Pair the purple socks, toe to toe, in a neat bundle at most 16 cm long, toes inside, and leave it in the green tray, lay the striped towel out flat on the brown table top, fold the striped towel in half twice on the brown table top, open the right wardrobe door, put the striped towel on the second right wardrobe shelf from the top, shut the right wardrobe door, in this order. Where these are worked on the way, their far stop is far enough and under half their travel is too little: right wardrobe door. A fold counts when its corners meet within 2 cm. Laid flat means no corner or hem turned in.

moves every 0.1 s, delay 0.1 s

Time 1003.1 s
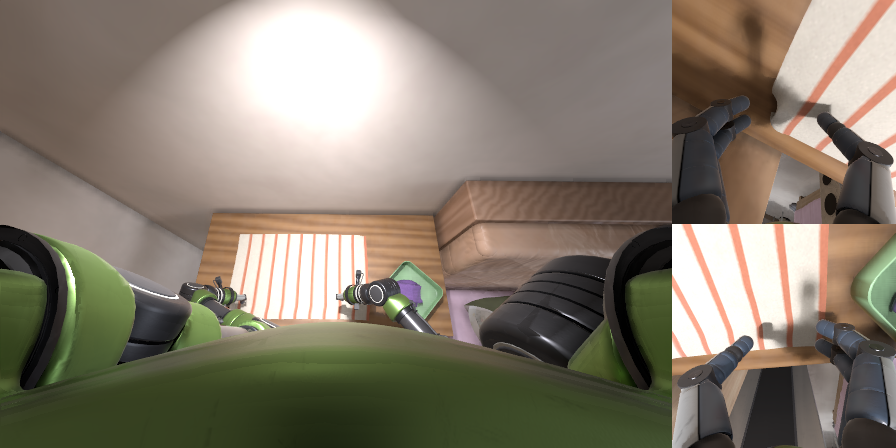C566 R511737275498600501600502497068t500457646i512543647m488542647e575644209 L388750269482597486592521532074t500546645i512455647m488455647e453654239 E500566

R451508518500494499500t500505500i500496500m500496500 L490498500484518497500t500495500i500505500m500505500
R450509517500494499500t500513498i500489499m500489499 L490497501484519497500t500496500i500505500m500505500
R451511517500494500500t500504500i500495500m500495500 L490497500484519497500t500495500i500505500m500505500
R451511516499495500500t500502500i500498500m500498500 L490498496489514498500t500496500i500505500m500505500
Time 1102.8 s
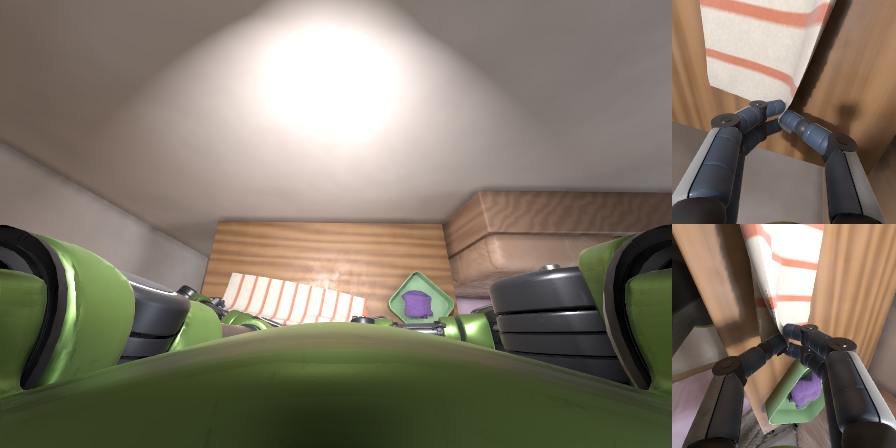C566 R514733250503592540503460592000t500494643i512507645m488506644e594644246 L380747266503595530496530405000t500506642i512493644m488493644e453654240 E500566

R500520485494502501500 L500506491498502501500
R501521487495502501500 L500507491498503501500
R500521487495502501500 L501507490
R499521488495502501500 L501507490498503501500
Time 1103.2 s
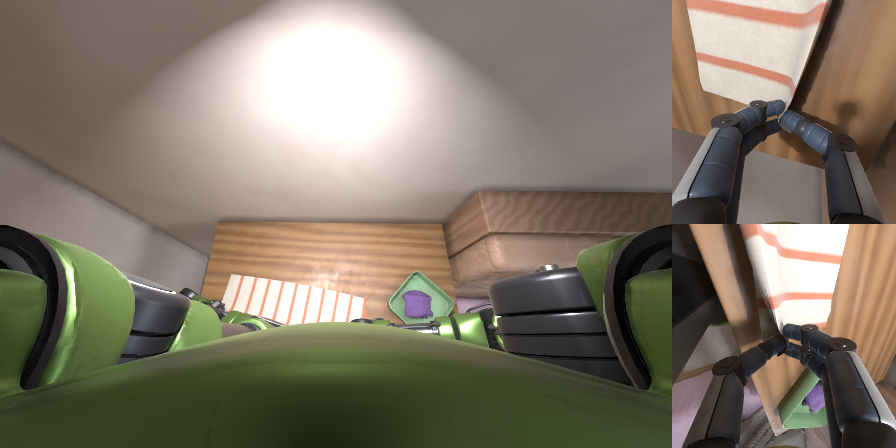C566 R514739245503594534505466594000t500494643i512507645m488506644e592645247 L380749263503596528494528404000t500506642i512493644m488493644e453654240 E500566

R499522487495502502500 L501507490
R500522487495503502500 L501507491498503501500
R501522488495503502500 L500507491499503501500
R501521489495504502500 L499506492499503501500
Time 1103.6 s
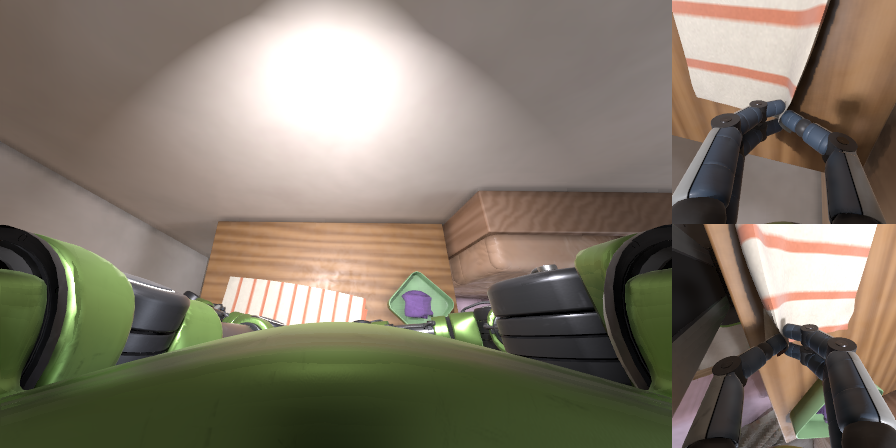C566 R514746241502596529508471595000t500494643i512507645m488506644e589646248 L381752260503596526491527404000t500506642i512493644m488493644e453654240 E500566

R501520491496504501500 L499505493500503501500
R501517493497503501500 L499504494500503501500
R501513495498502501500 L499503495
R501508497
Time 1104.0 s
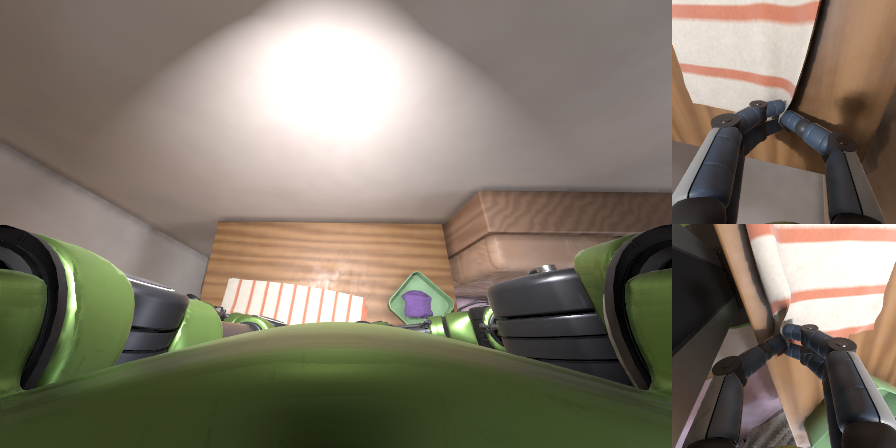C566 R514752238502597525512475596000t500494643i512507645m488506644e587647248 L380754258503597526487526404000t500506642i512493644m488493644e453654241 E500566

R500504498499501501500
L500500499
hold
hold
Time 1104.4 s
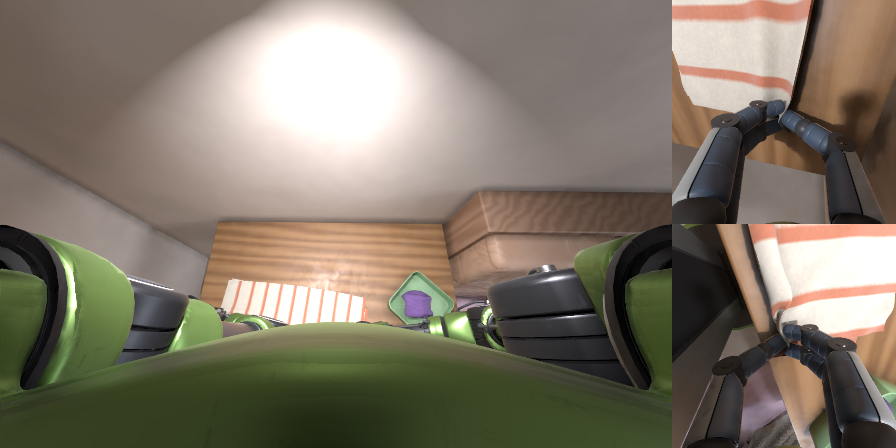C566 R514754237501597524514476596000t500494643i512507645m488506644e586648248 L380754257503597526486526404000t500506642i512493644m488493644e454654241 E500566

hold
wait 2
R502495501501500499500 L501494501
R503489504 L501489502501500500500
R505480508503500498500 L502481504502500499500
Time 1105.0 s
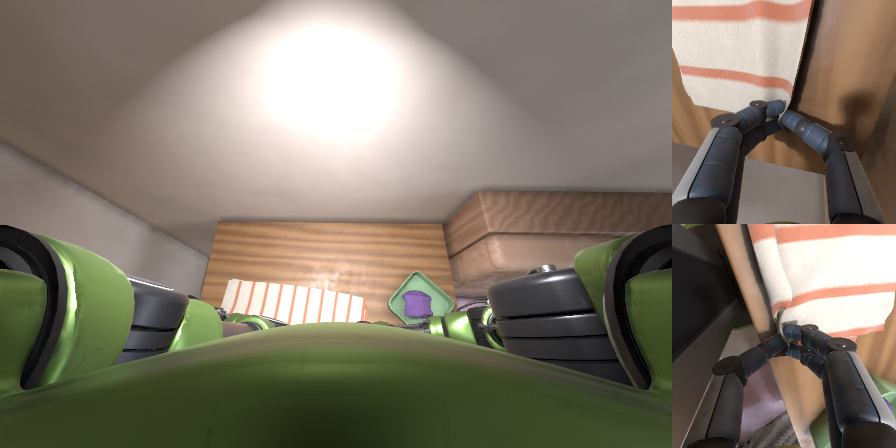C566 R514754238502597524514476596000t500494643i512507645m488506644e587647248 L380753257503597526486526404000t500506642i512493644m488493644e454654241 E500566

R507473513504499498500 L503476507503499499500
R507468517505499498500 L504471510504499499500
R508466520505499498500 L506468514505499499500
R507464523505499499500 L505467516505499499500
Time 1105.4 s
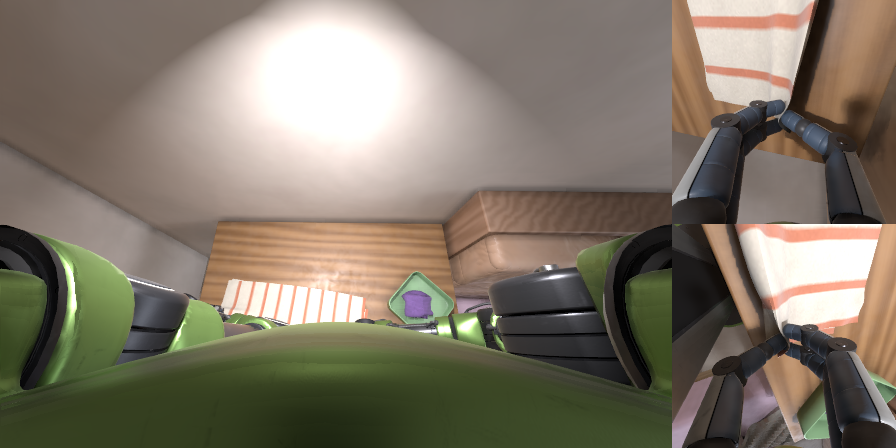C566 R516746242503596527512472595000t500494643i512507645m488506644e591646247 L381746260503596529487529405000t500506642i512493644m488493644e457653240 E500566

R506463527505499499500 L504467519505499499500
R504465531506498499500 L504468520505499499500
R504467533506498499500 L504469522505499499500
R504469536506498499500 L504469525505499499500
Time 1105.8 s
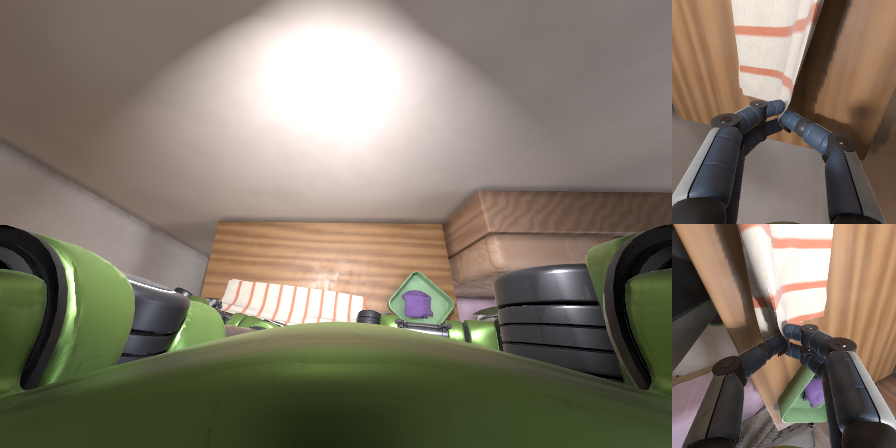C566 R518734250504595532511468594000t500494643i512507645m488506644e596643240 L382736266503594534489534407000t500506642i512493644m488493644e460652238 E500566

R505471537506499499500 L504470527505498499500
R505472538506499499500 L505471528505498499500
R505473538506499499500 L505473529505498499500
R506473538506499499500 L505475529506499499500
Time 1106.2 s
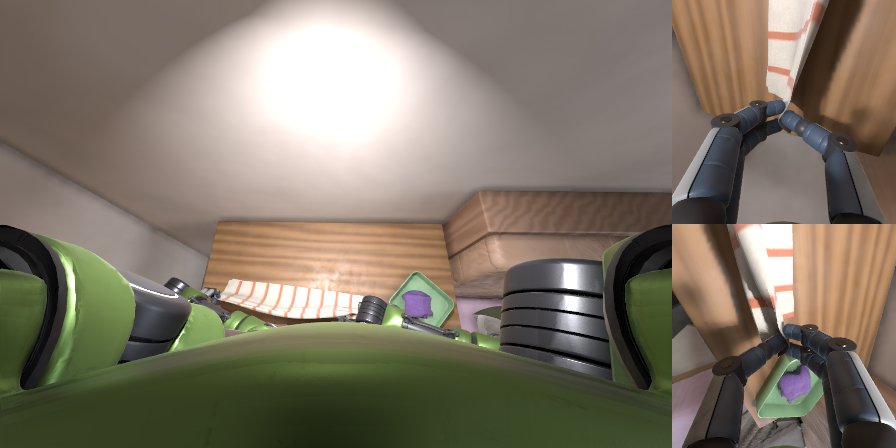C566 R519725262503593538509462592000t500494643i512507645m488506644e595642228 L384726274503592538491538408000t500506642i512493644m488493644e461652236 E500566

R507474539507498499500 L504477529506499499500
R507474540508498499500 L504477529507499499500
R507475541508498499500 L504477531507498499500
R507475541508499499500 L505477532507498499500
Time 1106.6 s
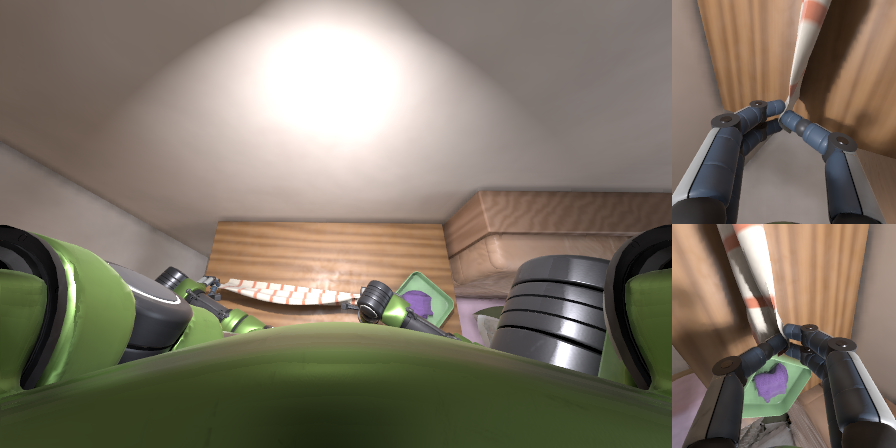C566 R521717274503590544507456590000t500494643i512507645m488506644e590642218 L385719284503590544492544411000t500506642i512493644m488493644e460652234 E500566

R507476542508499499500 L506478534507498499500
R507477542508499499500 L506480535507498499500
R506478543508498499500 L506482536508498499500
R506480543508498499500 L506483536508499500500
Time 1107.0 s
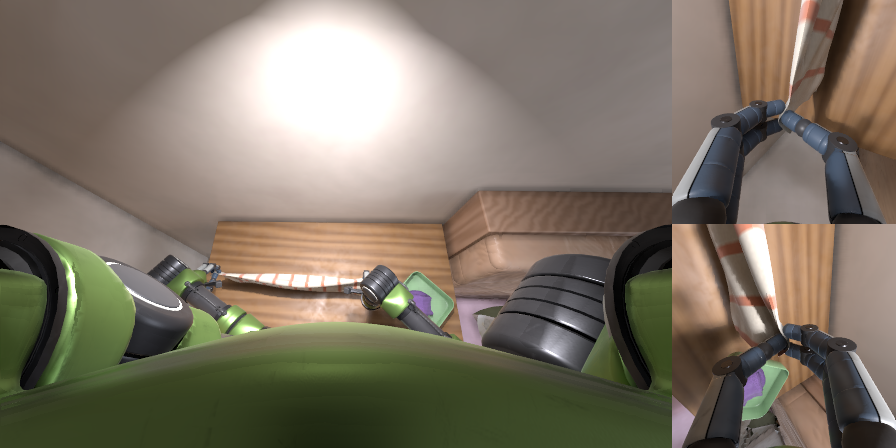C566 R523710288503586551506449586000t500494643i512507645m488506644e582643212 L387712294503586550495550414000t500506642i512493644m488493644e457652233 E500566

R506483542507498499500 L507485536507499500500
R505486543507499499500 L507487536507499499500
R505489543507499499500 L506490537507498499500
R505491545507499499500 L505493538507499499500
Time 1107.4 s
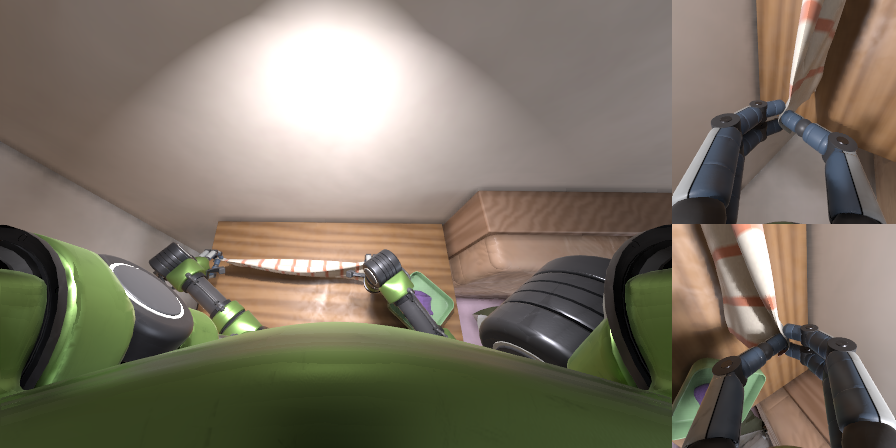C566 R525704301502582557503443582000t500494643i512507645m488506644e573646212 L389708306502583556496556418000t500506642i512493644m488493644e454653233 E500566

R506491545507499499500 L505495538506499500500
R506492545507499499500 L506496538506499500500
R505494545507499500500 L506496537506499500500
R505496546507499500500 L507497538507499500500
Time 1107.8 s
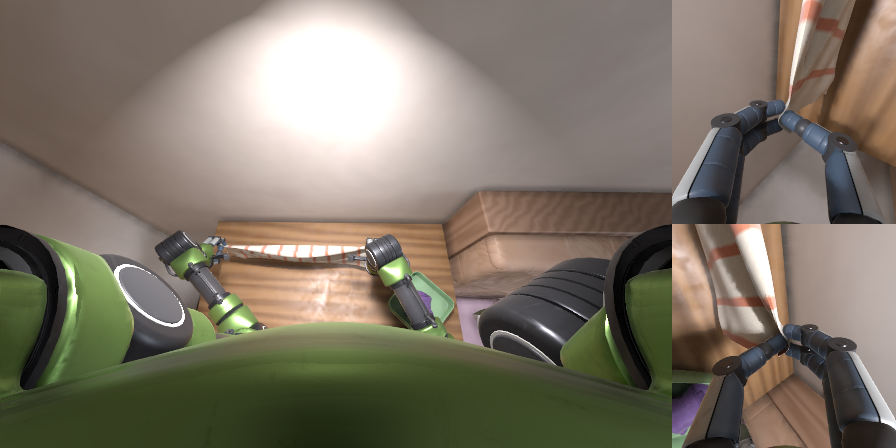C566 R526702316502578563502437578000t500494643i512507645m488506644e565649216 L391706318501579562497562421000t500506642i512493644m488493644e450654234 E500566

R505497546507499500500 L507497538507499500500
R505497543507499499500 L506498536506499500500
R505497539507499499500 L505497533505499499500
R505497532 L503498527504499499500
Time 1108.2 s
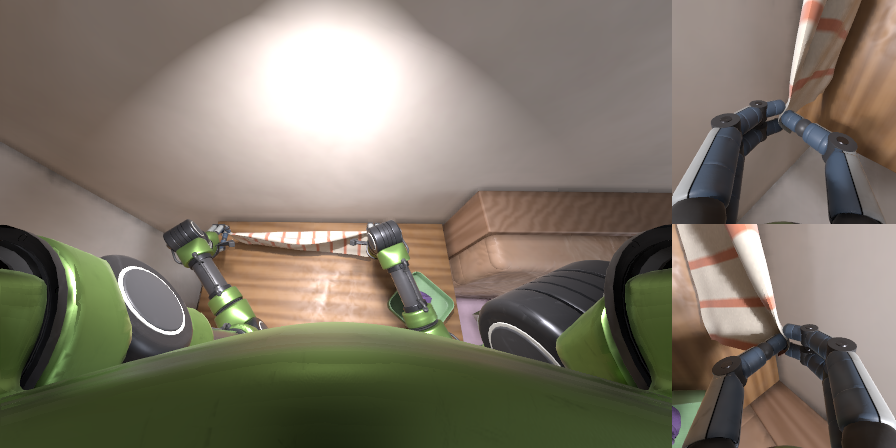C566 R528701330501573568501432573000t500494643i512507645m488506644e559652223 L393705330500575567498567425000t500506642i512493644m488493644e446654237 E500566

R505498526504499500500 L503498520504499500500
R504499516 L502499513
hold
hold
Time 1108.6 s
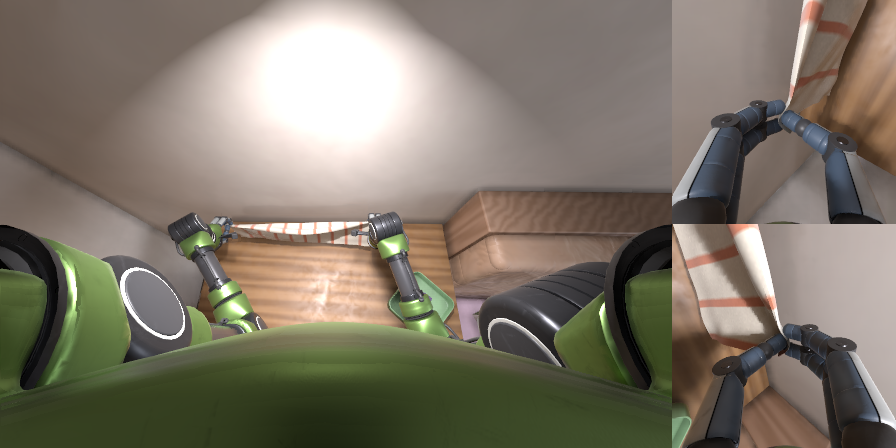C566 R529701338501570571500429570000t500494643i512507645m488506644e556653228 L393705336500572569499569428000t500506642i512493644m488493644e443655240 E500566

hold
hold
hold
hold
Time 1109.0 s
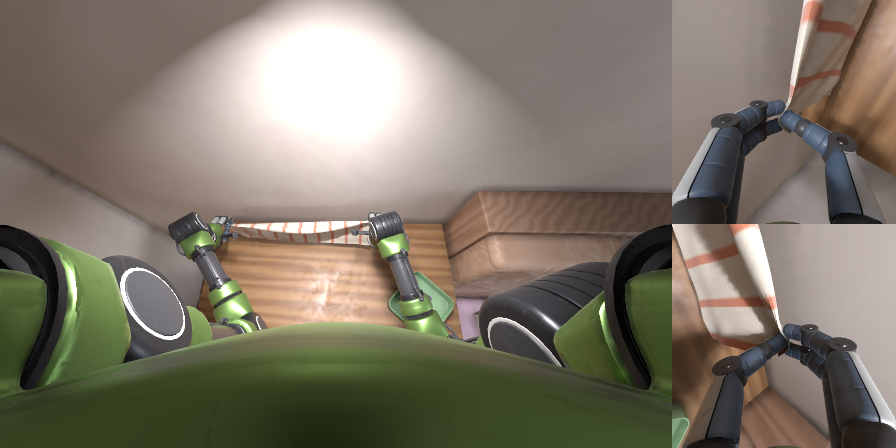C566 R529700338501570571500429570000t500494643i512507645m488506644e555653229 L393705337500572570499570428000t500506642i512493644m488493644e443655240 E500566

R500499499
hold
hold
hold
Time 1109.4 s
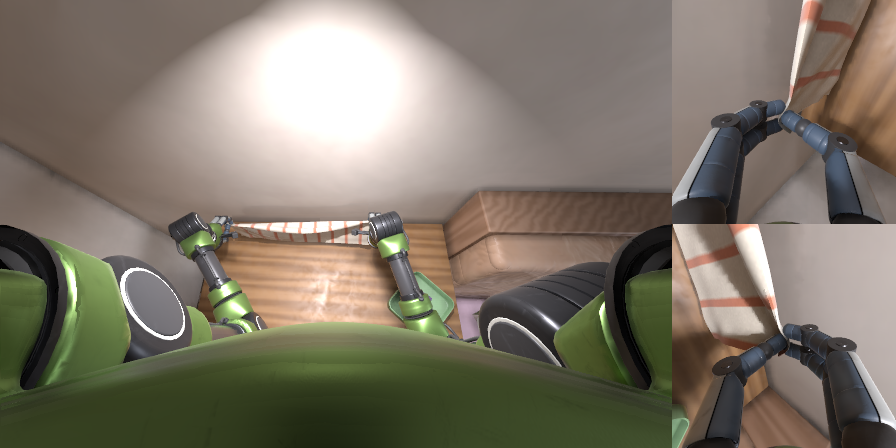C566 R529700338501570571500429570000t500494643i512507645m488506644e555653229 L393705337500572570499570428000t500506642i512493644m488493644e443655240 E500566

hold
hold
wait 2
R500503498501500500500 L500502499
R500506497502500500500 L500506500
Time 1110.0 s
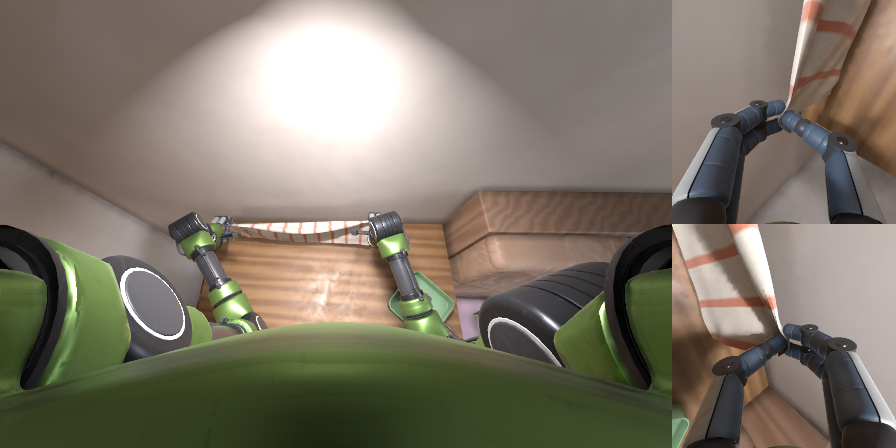C566 R529700338501570571500429570000t500494643i512507645m488506644e555653229 L393705337500572570499570428000t500506642i512493644m488493644e443655240 E500566

R500511494503500500500 L500511501499500500500
R499513491504500500500 L501516501
R499515487 L501519501498500499500
R499514483 L500521500
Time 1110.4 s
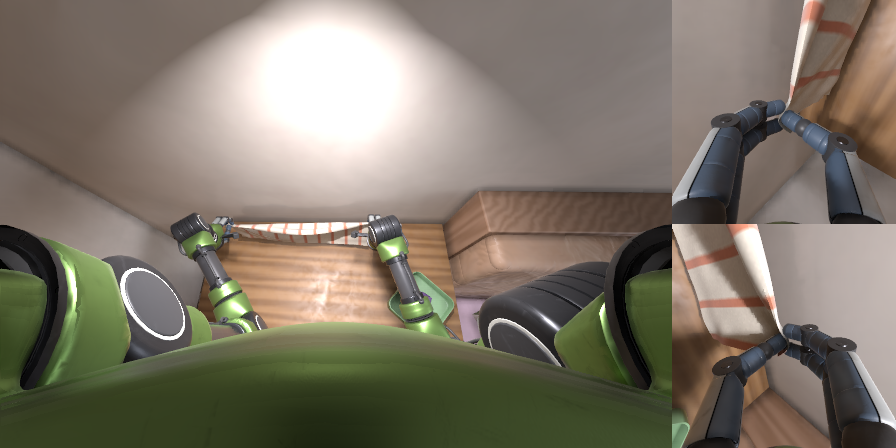C566 R529703337501568573500427568000t500494643i512507645m488506644e556653227 L393708337500572569499569428000t500506642i512493644m488493644e442655241 E500566

R499513479 L500521501498500500500
R499511475 L500521500498500500500
R500510473499500501500 L501519498498500500500
R501510471 L500518495497500500500
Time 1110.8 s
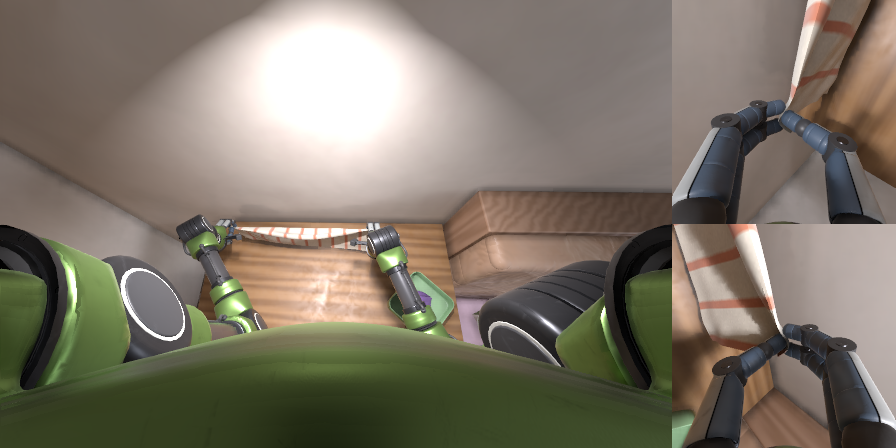C566 R528707332501567574500426567000t500494643i512507645m488506644e559652222 L393715338501574568499568426000t500506642i512493644m488493644e441655242 E500566

R502510471 L500516489497500500500
R502510472499500500500 L500515483496500500500
R501511473 L501513478
R500512474498500500500 L501513476496500500500
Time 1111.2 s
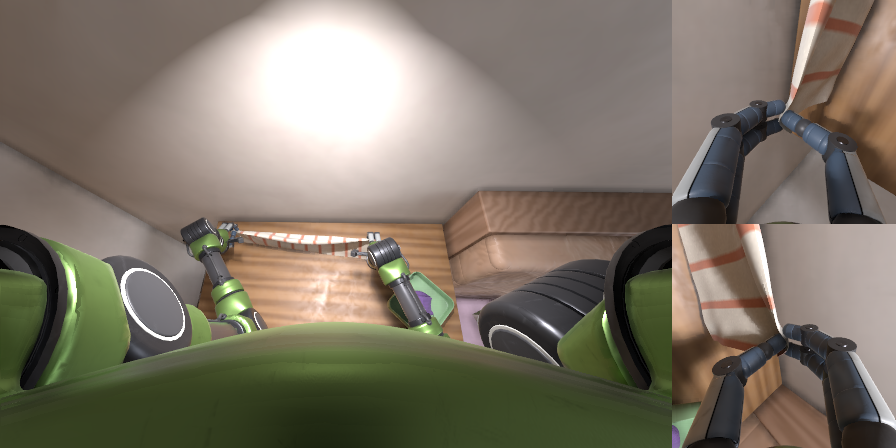C566 R528711323500568573501427568000t500494643i512507645m488506644e563650216 L393720336501576565500565424000t500506642i512493644m488493644e441655242 E500566

R499513473 L501514475
R499513473498499500500 L501514476496500500500
R499511473498499500500 L501515477496500500500
R500508474498500500500 L500515478495500500500
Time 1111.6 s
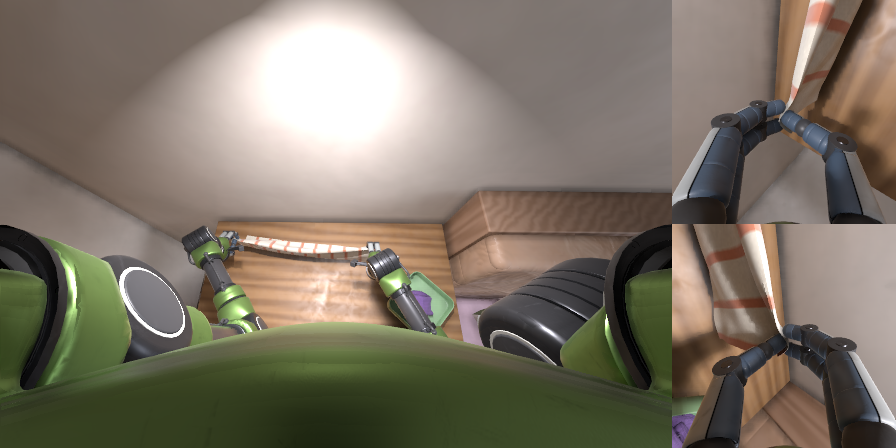C566 R528715315500569572500428569000t500494643i512507645m488506644e567647212 L393725328501578562500562422000t500506642i512493644m488493644e443655240 E500566

R500504473497500500500 L500514479495500501500
R500501472495500500500 L501514479494500501500
R500500471494500500500 L501513480494500500500
R500500471494500500500 L500512480494500500500
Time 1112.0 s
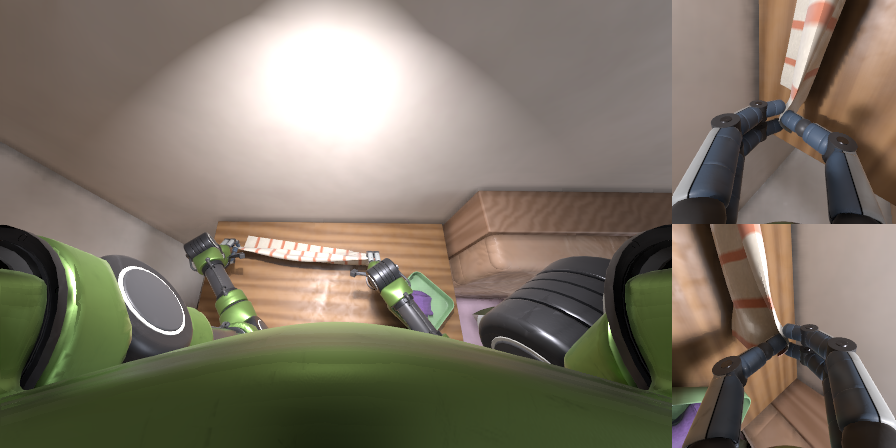C566 R528717307500571570500430571000t500494643i512507645m488506644e572645209 L393730322501581558499558419000t500506642i512493644m488493644e445654238 E500566

R499500471494500500500 L499511479495500500500
R497499472493500500500 L498510478495500500500
R497499472493500500500 L498509477495500500500
R497500473493500500500 L499508477494500500500
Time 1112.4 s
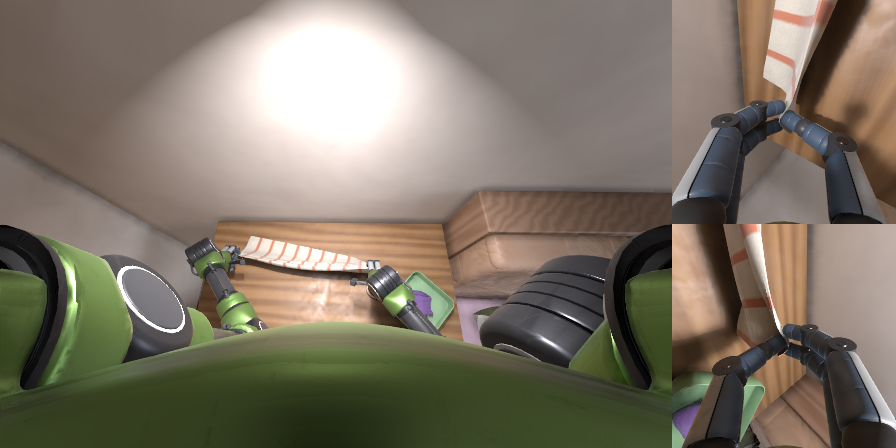C566 R527717298500576565500435576000t500494643i512507645m488506644e578643208 L393734315501585553499553415000t500506642i512493644m488493644e446654237 E500566

R497504473493500501500 L499508478494500500500
R497509474492500501500 L499508478494500500500
R498513475492500500500 L499508479495500500500
R498516477492500500500 L499509478495500500500
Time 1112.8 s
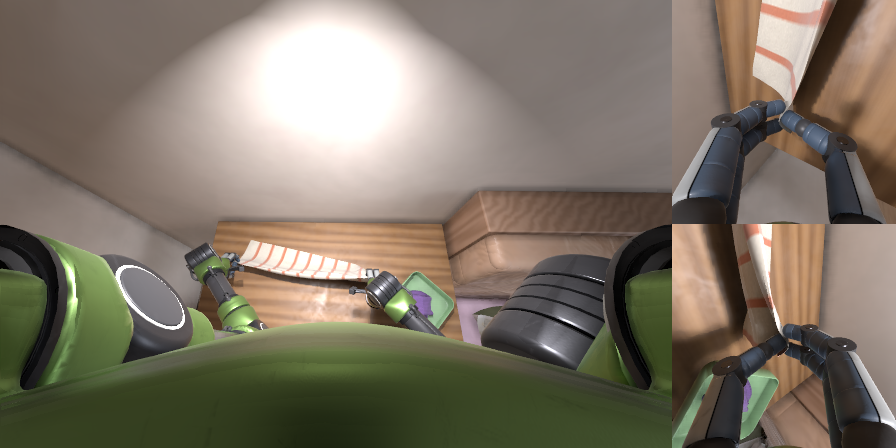C566 R526718290500581559500441581000t500494643i512507645m488506644e582642209 L393736308501588548499548412000t500506642i512493644m488493644e447654236 E500566

R497515479492500500500 L498510477495500501500
R494513480493500500500 L498511476495500501500
R487509482495500500500 L497511476495500501500
R481506483496499500500 L497510476495499500500
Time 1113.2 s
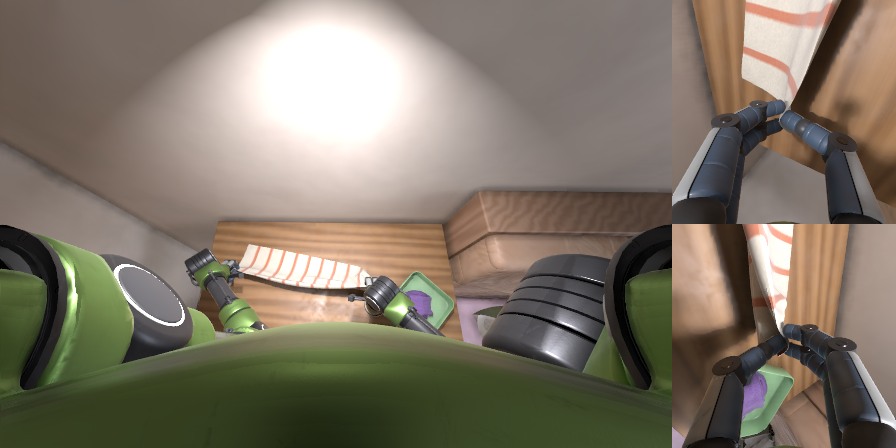C566 R525723283500585552501448585000t500494643i512507645m488506644e585642211 L392739302501590543499543410000t500506642i512493644m488493644e449654235 E500566

R475503485 L496508479495500500500
R473501485 L494506482495500500500
R477501485498500500500 L487504485496500500500
R485503484497500500500 L480503488497500500500
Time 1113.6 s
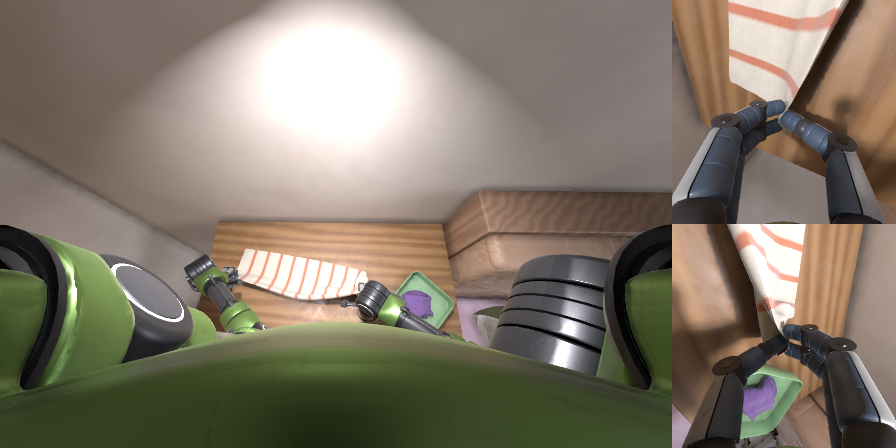C566 R519724278500587550500450587000t500494643i512507645m488506644e588643220 L391742295500592539499539408000t500506642i512493644m488493644e450654235 E500566

R492507484495500500500 L474503489497500500500
R496511484495500501500 L473503491
R498515484494500501500 L478503490497500500500
R500519482494500501500 L485503488
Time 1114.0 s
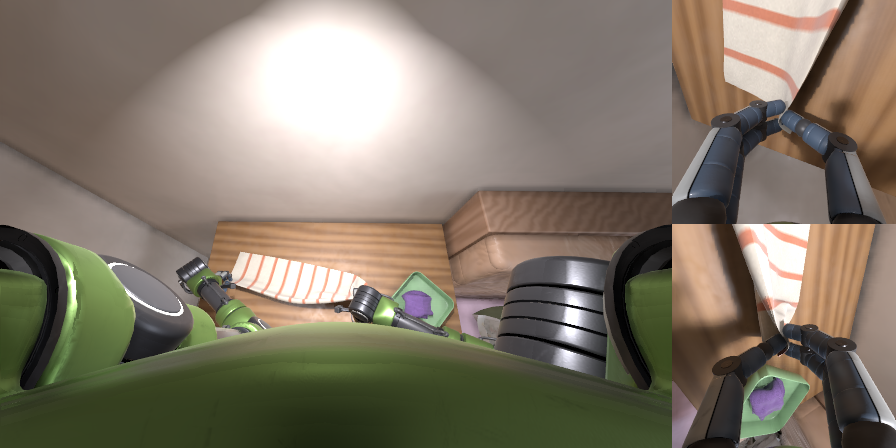C566 R515726273500589546500454589000t500494643i512507645m488506644e588644225 L384743291501593536499536407000t500506642i512493644m488493644e448654239 E500566

R501523482493500500500 L491505485497500501500
R501525482493500500500 L496508481497499501500
R501525482493500500500 L498510478497500500500
R501525482494500500500 L499511475497500500500
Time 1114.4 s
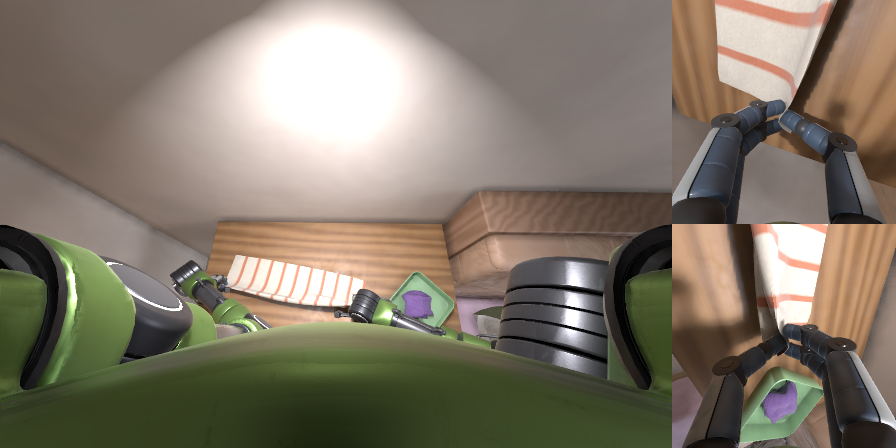C566 R515733268500591540500460591000t500494643i512507645m488506644e588645226 L380745287501594533499533406000t500506642i512493644m488493644e446655240 E500566

R500523483494500500500 L500511475497500500500
R500522483494500500500 L501510475497500500500
R501522484494500500500 L500509476497500501500
R502522484494500500500 L500508476497500500500
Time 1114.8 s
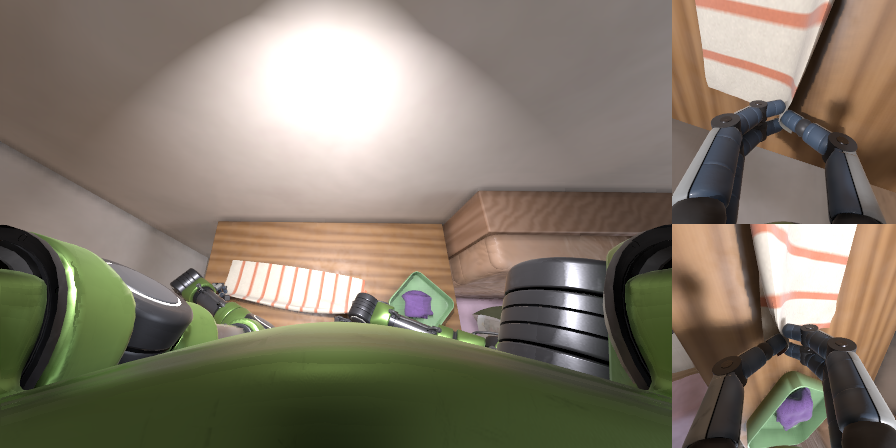C566 R515740262500594534500466594000t500494643i512507645m488506644e587646229 L380749279501595531499531405000t500506642i512493644m488493644e448654240 E500566

R502521485495500500500 L500507477497500500500
R501518486495500501500 L500506479497500500500
R501515488496500501500 L500504483
R501511491 L499503487
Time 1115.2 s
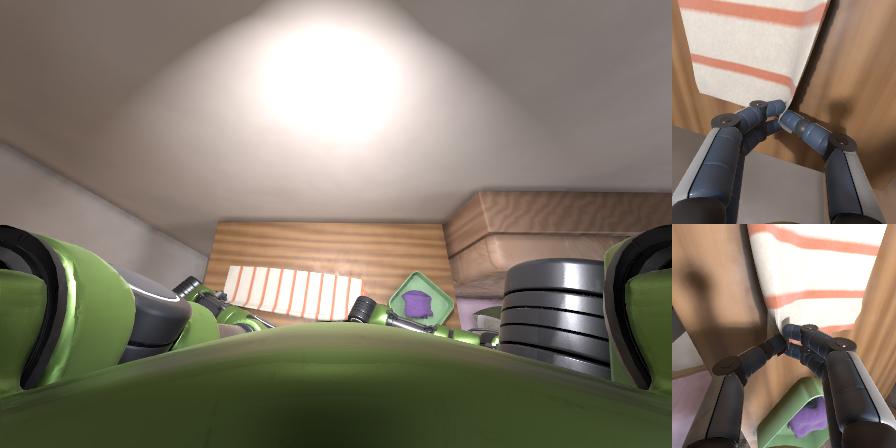C566 R515747257500596529500471596000t500494643i512507645m488506644e586647231 L380751272501596528499528404000t500506642i512493644m488493644e449654240 E500566

R502508494498500500500
R501504497 L500501496499500501500
hold
hold
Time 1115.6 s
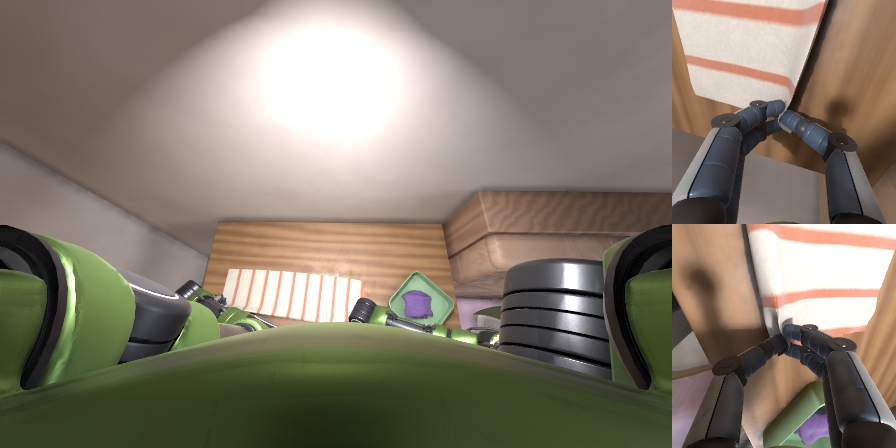C566 R516750255500596527500473596000t500494643i512507645m488506644e585647231 L380752269501596527499527404000t500506642i512493644m488493644e450654240 E500566

hold
R500502498500501500500 L500502496
R499504497500502500500 L500504492500501500500
R499505497500503500500 L500505489500502500500
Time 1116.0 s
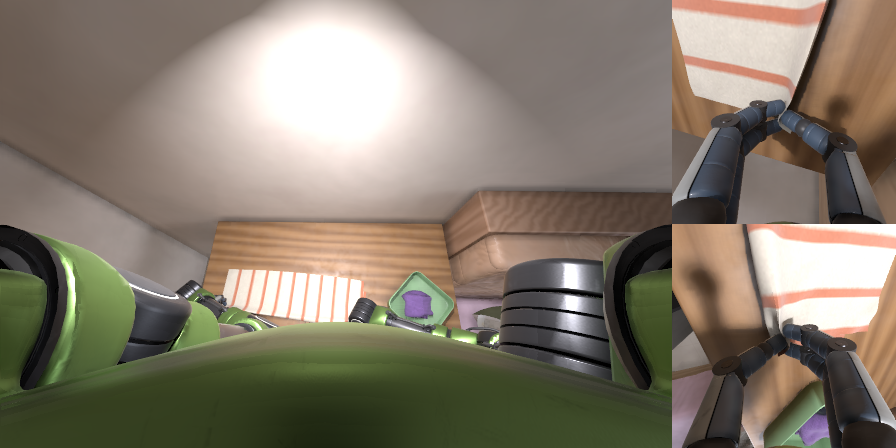C566 R516750255500597526501474597000t500494643i512507645m488506644e585647231 L380752269500597526499526403000t500506642i512493644m488493644e450654240 E500566

R499506497500503499500 L500506489500503500500
R500506498500503499500 L500505491500503500500
R499506498500503500500 L500505492500503500500
R499504499500503500500 L500504494500503500500
